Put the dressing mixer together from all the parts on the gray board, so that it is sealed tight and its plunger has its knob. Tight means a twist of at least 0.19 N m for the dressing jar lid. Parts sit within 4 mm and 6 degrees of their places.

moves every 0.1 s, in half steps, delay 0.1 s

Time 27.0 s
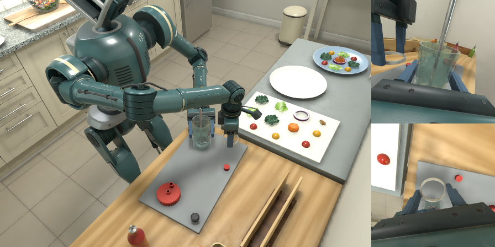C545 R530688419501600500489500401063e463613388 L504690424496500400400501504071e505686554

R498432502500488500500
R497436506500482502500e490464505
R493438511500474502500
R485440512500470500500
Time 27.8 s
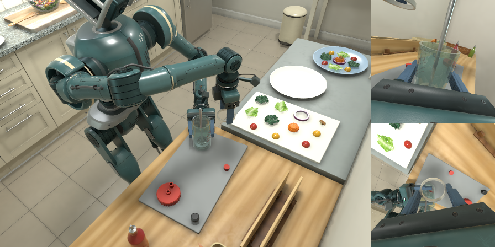C545 R524661421501600500523500403063e457600386 L504690424496500400400501504071e505686554

R471478511500470502500
R471486511500470502500
R471494511500470500500
R469496511500470500500
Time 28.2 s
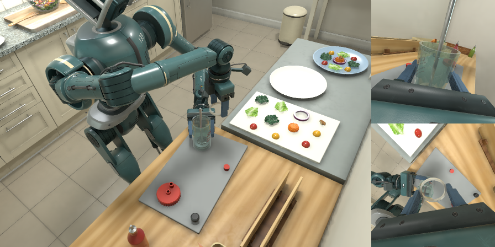C545 R518657424500600500544500410063e454598383 L504690424496500400400501504071e505686554

R469496513500470500500
R471496515500472500500
R471498513500472502500
R471498511500470502500
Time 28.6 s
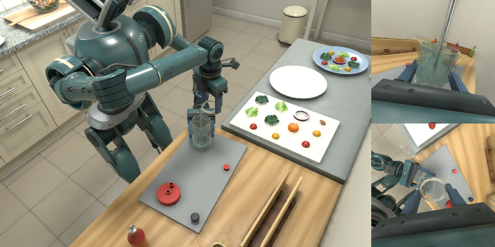C545 R512656426501600500562500422063e452598380 L504690424496500400400501504071e505686554

R471500511500470500500
R475502509500470500500
R481506508500472500500
R484520506500472502500e497506494
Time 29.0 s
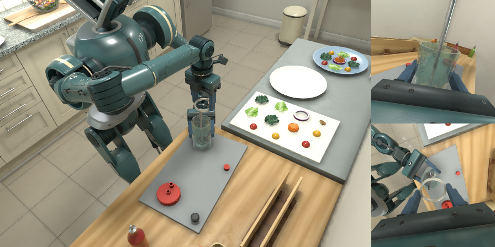C545 R506656428500600500578500438063e450598378 L504690424496500400400501504071e505686554

R486532503500474502500
R494538503500482500500
R498540500500488500500
R500544500
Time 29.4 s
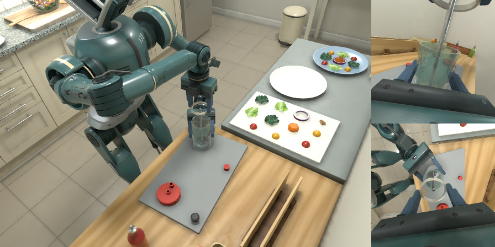C545 R504663429500600500587500451063e451601377 L504690424496500400400501504071e505686554

R500546502500498500500
R502540502
R502532500
R500520500
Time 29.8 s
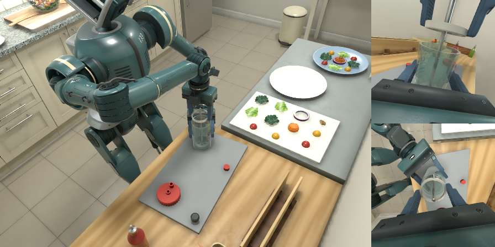C545 R504672429500600500588500453063e452606377 L504690424496500400400501504071e505686554

R498514500502498500500
hold
hold
hold
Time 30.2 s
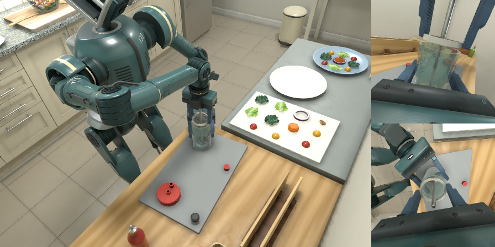C545 R504675429500600501589501454063e452607376 L504690424496500400400501504071e505686554

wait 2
R502502498
R504506498
R504506500
R504506500
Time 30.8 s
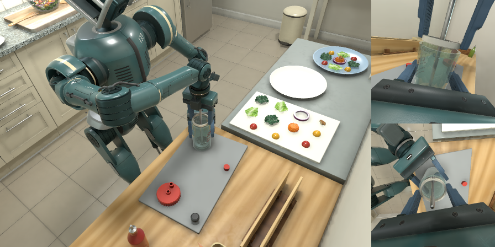C545 R505675429500600501589501454063e453607376 L504690424496500400400501504071e505686554

hold
R500504500
R498504500
R500506500
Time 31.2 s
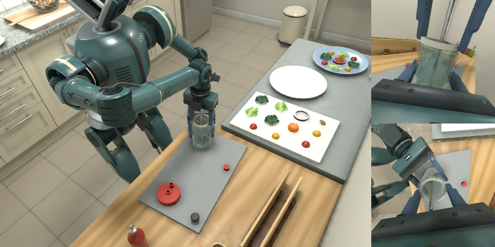C545 R505676429500600501589500454063e453608376 L504690424496500400400501504071e505686553

R500504500
R500506500
R500506500500500500500
hold
hold
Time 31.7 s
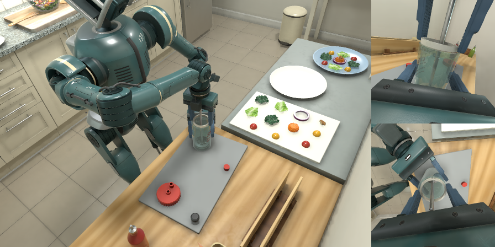C545 R505676429501600500589500454063e453608376 L504690424496500400400501504071e505686553

hold
hold
R500504500
R500502500
R498502500
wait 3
R498502500
hold
hold
R496502500
hold
hold
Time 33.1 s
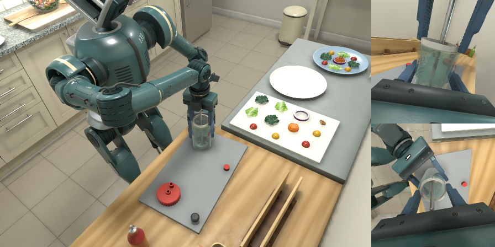C545 R504676429500600500589500454063e452608376 L504690424496500400400501504071e505686554

hold
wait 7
R500502502
hold
hold
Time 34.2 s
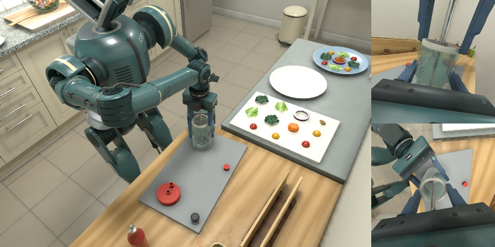C545 R504677429500600500589500454063e453608376 L504690424496500400400501504071e505686554

R500502500500500500514
R500502500500500500509
hold
hold
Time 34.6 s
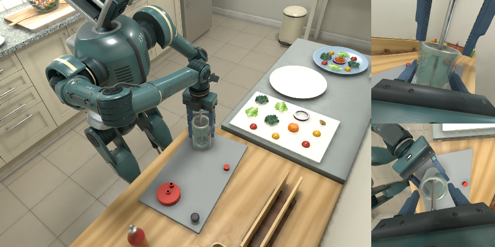C545 R504677429500600500589500454072e453608376 L504690424496500400400501504071e505686553

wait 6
R498496498
R497488494
R497480488
R492478483500498500532
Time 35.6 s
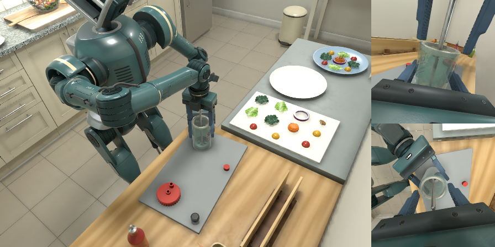C545 R504675428500600500589500454072e451607375 L504690424496500400400501504071e505686554

R483480470500490500500
R473482454500484500500
R466488443500480500500e450494461
R463494437500476500500e446498461
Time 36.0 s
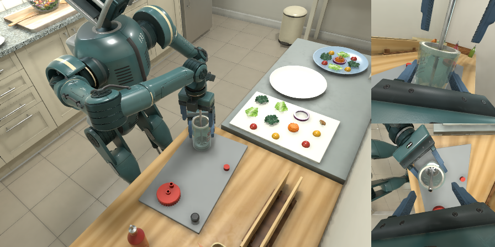C545 R499671421500600500592500461099e443605369 L504690424496500400400501504071e504686554

R466500439500470500500
R470502443498466500500
R472502447498466500500
R475504450500466502500
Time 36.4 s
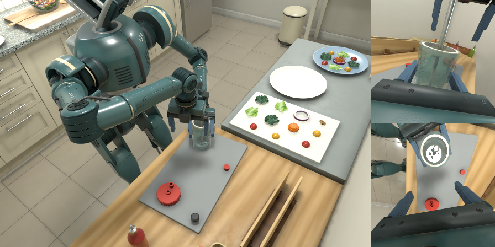C545 R493671408501600500599499483104e432607361 L504690424496500400400501504071e505686554

R475508452500464502500
R475510454500464500500
R476508458500466500500
R476508460498466500500
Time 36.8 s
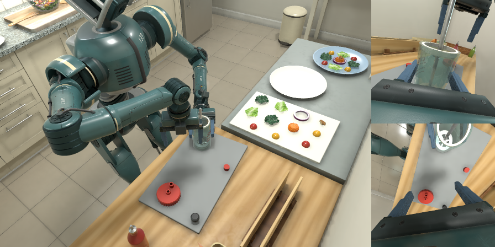C545 R486673397500600500599500513104e423611357 L504690424496500400400501504071e505686554

R478512462498466500500
R480514462500466500500
R480518466500466500500e469508491
R481520470500466500500
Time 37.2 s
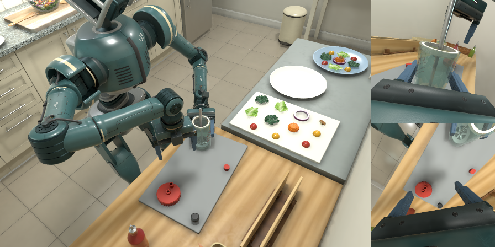C545 R483675390500600500594500535104e415613354 L504690424496500400400501504071e505686554

R483518470500466500500
R481520468500464502500
R481522468498464500500
R481528470498466500500
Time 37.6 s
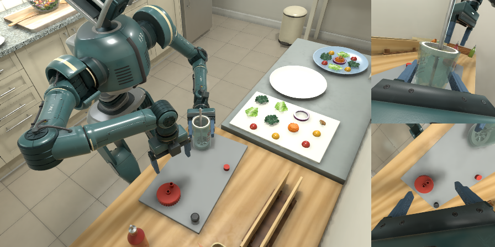C545 R478680382500600500579500561104e409617352 L504690424496500400400501504071e505686554

R483538472500468500500
R487548471500470500500
R489558475500474500500
R488562483500478500500
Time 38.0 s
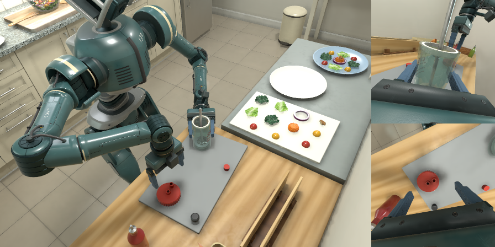C545 R475688377500600500565500576104e405622351 L504690424496500400400501504071e505686554

R491554487500482500500
R495542488500486500500
R497528492500490500500e500504500
R498516496
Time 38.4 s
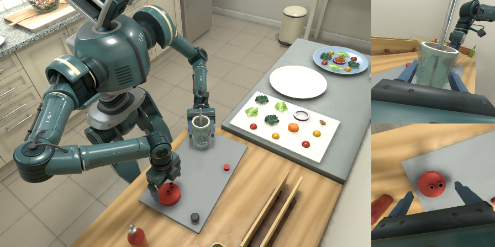C545 R473700374500600500555500584104e404625351 L504690424496500400400501504071e505686554

R500506500498498500500
R500502500
hold
hold
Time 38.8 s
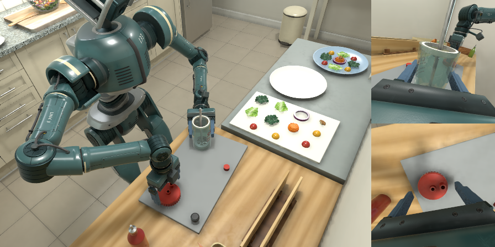C545 R473701374500600499554501584104e405625351 L504690424496500400400501504071e505686554

R500504500500500498494
R500510500
R500518500
R500522498
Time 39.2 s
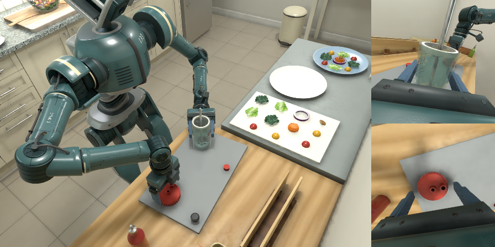C545 R473703374501600499554500584098e404626351 L504690424496500400400501504071e505686554

R500526498
R502526498
R502520498
R500514500
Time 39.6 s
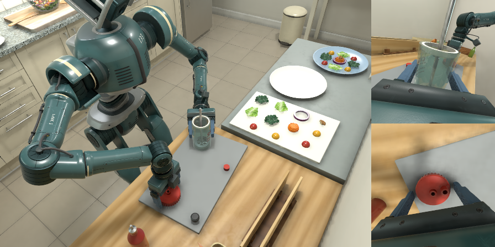C545 R474708373500600499554500584098e406628351 L504690424496500400400501504071e505686554

R500508500
hold
hold
R500500500500500500494
hold
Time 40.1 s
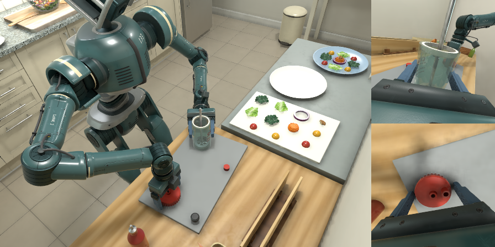C545 R474709373501600499554500584097e406628351 L504690424496500400400501504071e505686554

R500500500500500500494
hold
R500500500500500500494
hold
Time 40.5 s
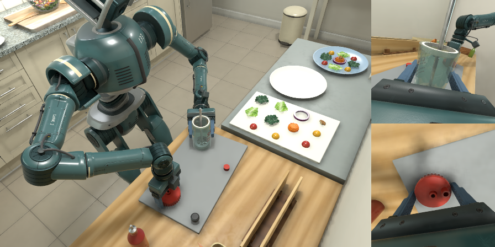C545 R474709373501600499554500584083e406628351 L504690424496500400400501504071e505686554

R500500500500500500494
hold
hold
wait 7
R500496500
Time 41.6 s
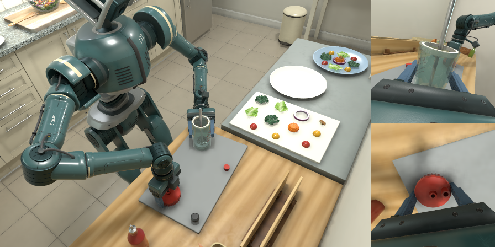C545 R474709373500600499554500584081e406628351 L504690424496500400400501504071e505686554

R500490502
R502480502500498500500
R502470502
R502460504500496502500
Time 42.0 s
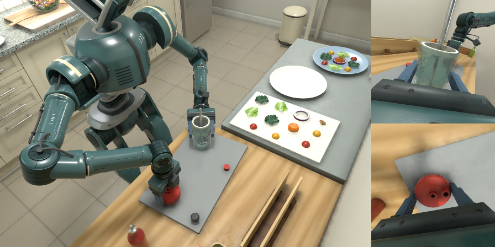C545 R474705374501600499553500585081e405627351 L504690424496500400400501504071e505686554

R503452506500494502500
R505444512500490500500
R506440516500486500500e502472502
R512432521502480500500e508466503
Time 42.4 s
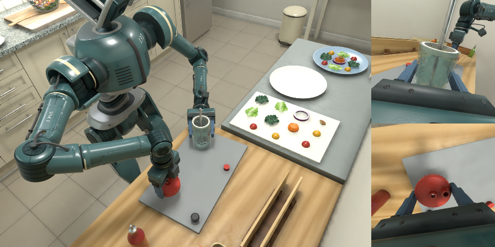C545 R475693376500600499547501588081e405622351 L504690424496500400400501504071e505686554

R517428524500476500500
R519426530500474500500
R522428536500474500500
R524432542500474502500
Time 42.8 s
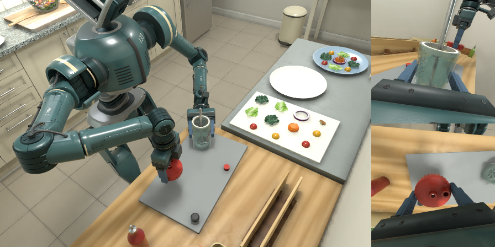C545 R479677382501600499529500596081e409616353 L504690424496500400400501504071e505686554

R527438544500474502500
R529444545500474500500
R529452547500474500500
R527462549500474500500
